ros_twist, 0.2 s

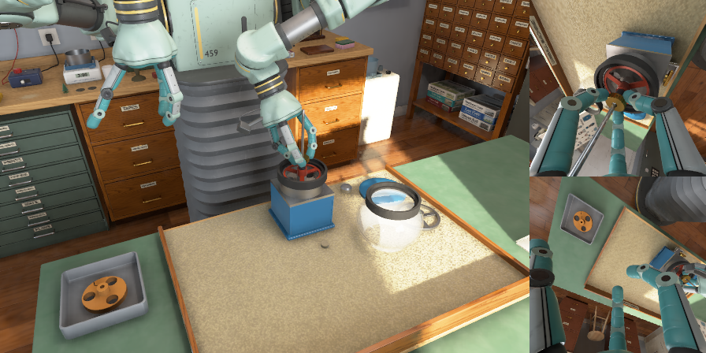R 497 -223 1136, 0 0 -100, -6 100 0, 82, tips 0 -101 137, 20 12 146, -20 11 146. L 452 60 966, 37 28 -88, -70 -54 -47, 25, tips 0 17 148, 20 -12 148, -19 -10 148. Base. Camera 1120 -246 1393, -80 26 -55, 33 94 -3

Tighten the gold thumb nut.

right_twist: {linear: {x: 0.000, y: 0.000, z: 0.000}, angular: {x: 0.00, y: 0.00, z: 0.00}}
right_gripper: {position: 0.082}
right_thumb: {thumb_x: 0.000, thumb_y: 0.000, thumb_z: 0.000}
right_index: {index_x: 0.000, index_y: 0.000, index_z: 0.000}
right_middle: {middle_x: 0.000, middle_y: 0.000, middle_z: 0.000}
left_twist: {linear: {x: 0.003, y: -0.002, z: -0.004}, angular: {x: 0.00, y: 0.00, z: -0.05}}
left_gripper: {position: 0.009}
left_thumb: {thumb_x: 0.000, thumb_y: -0.037, thumb_z: -0.030}
left_index: {index_x: -0.060, index_y: 0.033, index_z: -0.043}
left_middle: {middle_x: 0.053, middle_y: 0.027, middle_z: -0.044}
cmd_vel: {linear: {x: 0.000, y: 0.000}, angular: {z: 0.00}}
